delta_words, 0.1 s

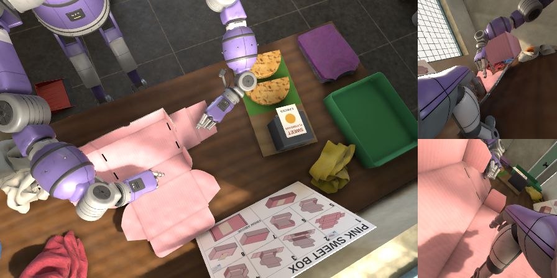R -139 798 70, 0 100 -1, 87 1 49, 70, tips 15 -12 123, 15 104 124, 6 44 74, -10 40 66. L 38 821 291, -50 80 -32, 42 55 72, 29, tips 16 -16 107, 16 -77 108, 7 -44 74, -10 -40 67. Base. Camera 843, 8 96 27, 100 -8 0

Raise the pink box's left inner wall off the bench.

R left 7 up 12 away 11 cw 1 open 1t501500500i500502499m500500500r500500500 L left 2 down 3 near 1 tipnear 1 tipleft 1 close 1t499502497i500499500m500500500r500500499 B500500500
